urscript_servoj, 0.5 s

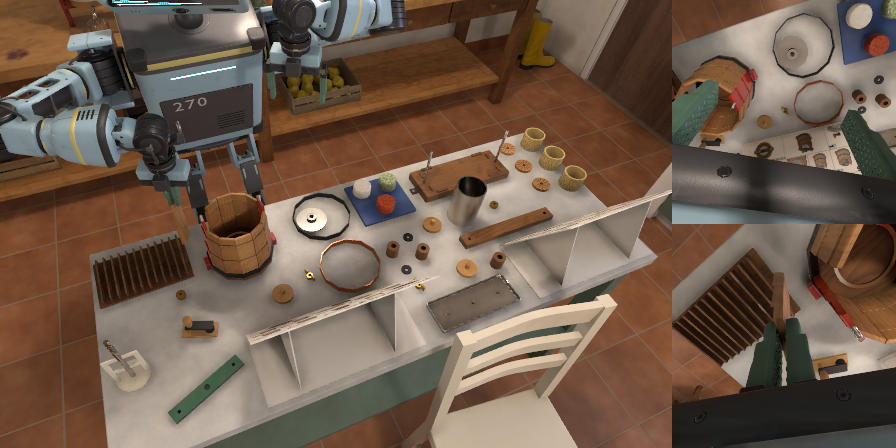R joints 126 42 -99 120 100 -86 99, 405 -164 234, 0 -1 -100, 38 92 -1, 6. L joints 142 44 -84 113 -56 106 -134, 362 186 429, 0 0 -100, 49 87 0, 110. Torso joints 458. Base. Camera 1258 -109 1094, -57 26 -78, 39 92 3
servoj([2.1917, 0.7335, -1.7342, 2.0921, 1.7538, -1.4996, 1.7250]) # right
rq_move(241) # right
servoj([2.4862, 0.7682, -1.4582, 1.9778, -0.9826, 1.8468, -2.3417]) # left
rq_move(0) # left
set_torso([0.458])
set_base([0.000, 0.000, 0.0000])

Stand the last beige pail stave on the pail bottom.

servoj([2.1196, 0.5779, -1.7622, 2.0010, 1.6845, -1.4326, 1.8402]) # right
rq_move(255) # right
servoj([2.4900, 0.7689, -1.4555, 1.9778, -0.9801, 1.8482, -2.3404]) # left
set_torso([0.457])
